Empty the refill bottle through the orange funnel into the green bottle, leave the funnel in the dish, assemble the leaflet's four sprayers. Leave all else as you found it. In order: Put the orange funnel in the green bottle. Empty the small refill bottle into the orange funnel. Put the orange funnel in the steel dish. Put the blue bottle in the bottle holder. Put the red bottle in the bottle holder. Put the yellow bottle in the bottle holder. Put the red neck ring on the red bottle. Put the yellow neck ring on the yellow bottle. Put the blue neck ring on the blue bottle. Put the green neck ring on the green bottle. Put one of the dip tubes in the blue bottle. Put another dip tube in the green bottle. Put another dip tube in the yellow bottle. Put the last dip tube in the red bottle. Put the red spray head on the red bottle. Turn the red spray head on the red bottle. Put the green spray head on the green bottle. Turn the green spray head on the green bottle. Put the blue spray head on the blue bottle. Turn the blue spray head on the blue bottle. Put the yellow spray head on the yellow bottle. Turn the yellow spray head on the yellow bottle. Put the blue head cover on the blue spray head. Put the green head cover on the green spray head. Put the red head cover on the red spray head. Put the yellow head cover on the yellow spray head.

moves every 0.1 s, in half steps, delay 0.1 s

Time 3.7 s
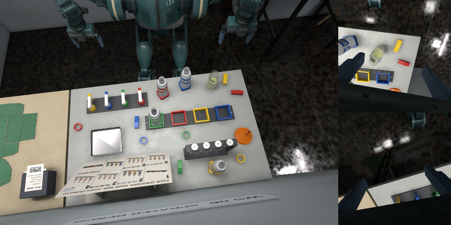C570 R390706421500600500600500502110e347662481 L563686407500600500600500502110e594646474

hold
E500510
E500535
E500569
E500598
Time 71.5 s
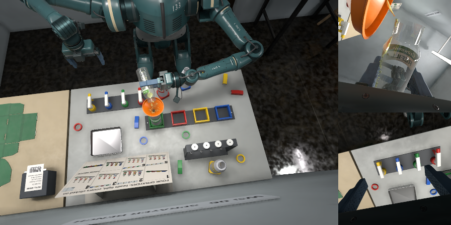C570 R402686379500600500599500513110e353642435 L460686352402497480509404474049e582687395

L502498498506500503500
L500498498506500503500
L500498498504500501500
L500498498504500501500
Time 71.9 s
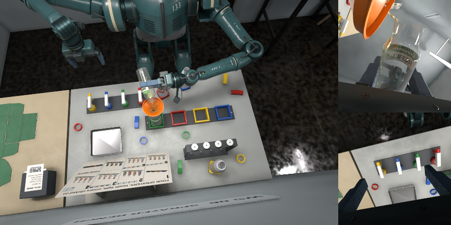C570 R402686379500600500599500513110e353642435 L460686352402496480511405470049e582687395

L502498496506498503500
L501498496506500503500
L500498498506500503500
L500498498506500501500
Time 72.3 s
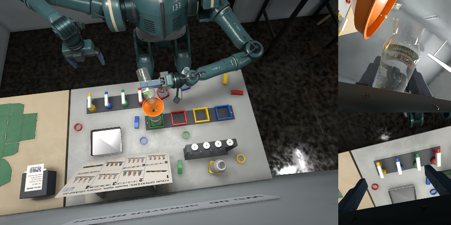C570 R402686379500600500599500513110e353642435 L460685351402495479512407466049e582688395

L502498496506500501500
L502498496506500503500
L500498498506500503500
L500498498506500503500
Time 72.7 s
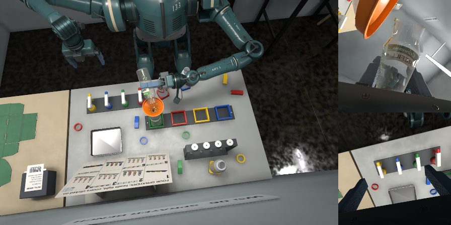C570 R402687379500600500599500513110e353642435 L461685351402495479513408462049e582687395

L500496498506500501500
L502498496506500501500
L502498496504500502500
L502500496506500503500
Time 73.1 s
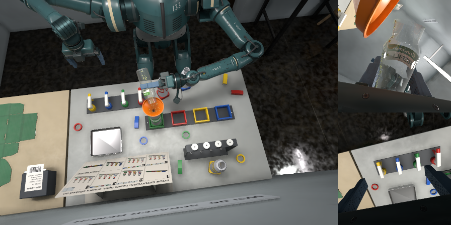C570 R402686379500600500599500513110e353642435 L461685350402494479514410458049e582687394

L500498498506500503500
L500498498506500503500
L500498498506500503500
L502498496506500501500
